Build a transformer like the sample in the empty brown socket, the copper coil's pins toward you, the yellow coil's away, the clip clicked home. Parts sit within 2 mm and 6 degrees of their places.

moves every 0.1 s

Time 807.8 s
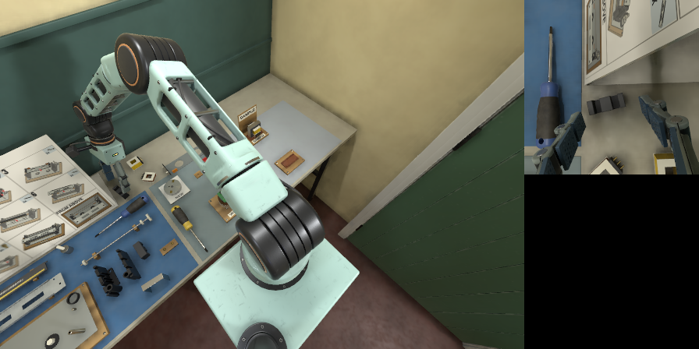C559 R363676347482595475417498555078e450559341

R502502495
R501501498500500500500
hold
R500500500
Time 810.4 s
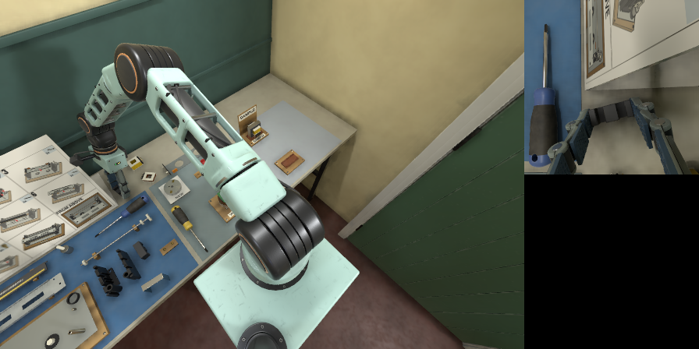C559 R363683343482595475417499556054e448562341

hold
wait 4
R501490503
R504479505
R508468508500502500500
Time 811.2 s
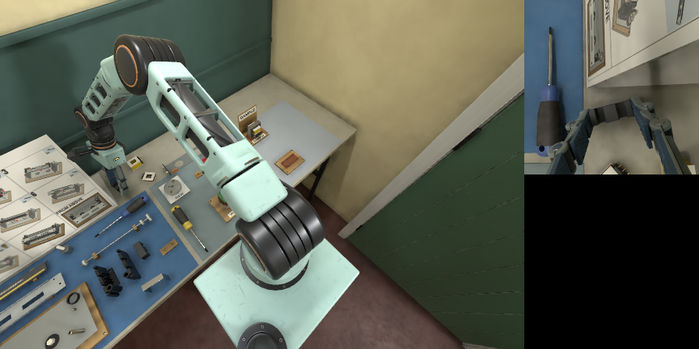C559 R364677345482595475418499557054e449559341

R514463510499504500500
R522462512499506500500
R528466512499508500500
R532470511500510499500
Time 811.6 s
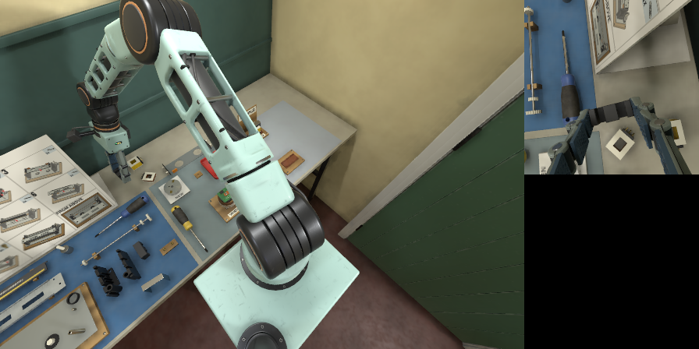C559 R372663350479595477423498564054e460545341

R534474511500512499500
R537481511499513499500
R540487512499513500500
R542492513500513500500
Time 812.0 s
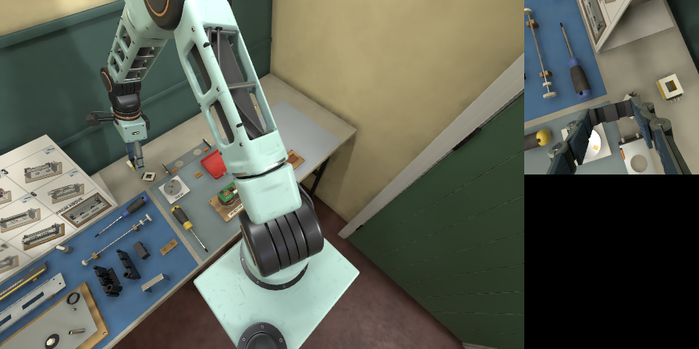C559 R391654357474595482439498579054e474531339

R543494513500513499500
R544496511499514499500
R546497509499514500500
R545498508500514500500
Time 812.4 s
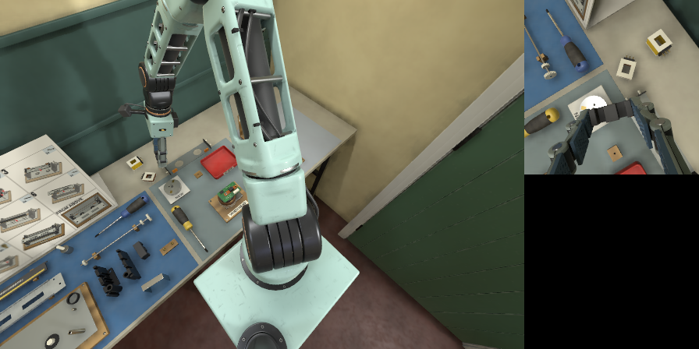C559 R411652362471595488457499590054e487523336

R543498508500514499500
R544497509500514499500
R546497509500514499500
R546498507499513500500
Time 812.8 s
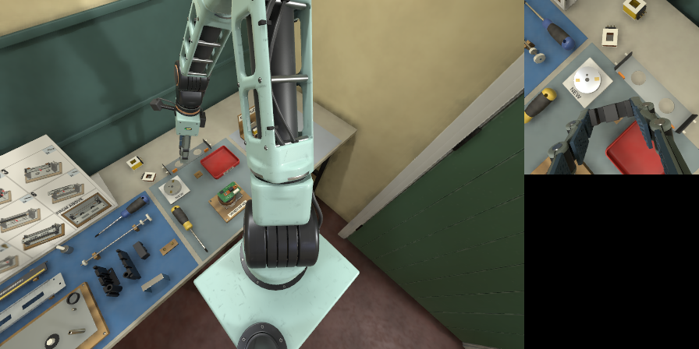C559 R429651366469595494476498597054e499516331

R544498507499513500500
R543499507500514499500
R543499506500515499500
R544499506500515499500
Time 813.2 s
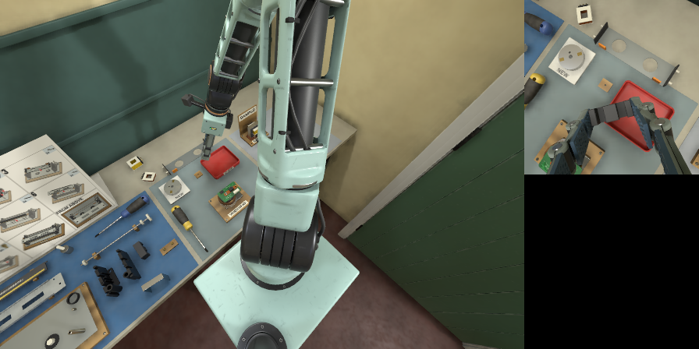C559 R449651370469595500497499600054e509512326

R545498507500514500500
R546499507500514500500
R546499506500514500500
R545501503499515499500
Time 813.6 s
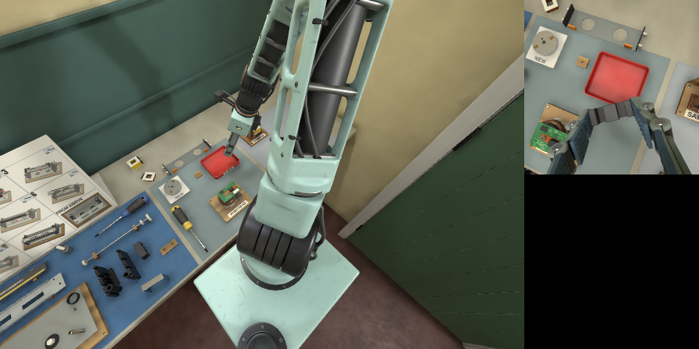C559 R470650373469595507519499598054e519510320

R544503503499516499500
R544505503500515499500
R545506503500515500500
R545507502500516500500
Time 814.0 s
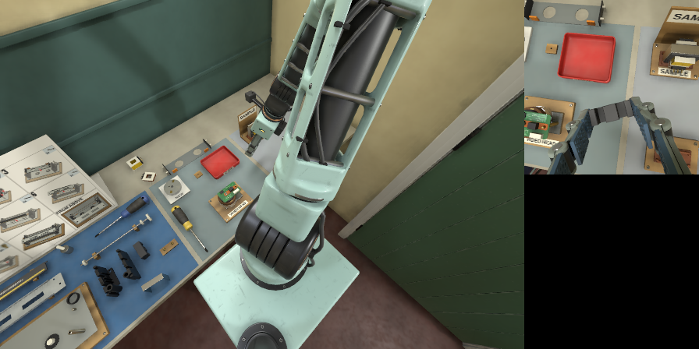C559 R493653375472595514544500590054e527510316

R545508503500516499500
R545509502500515499500
R544511503500515500500
R543514504500514500500
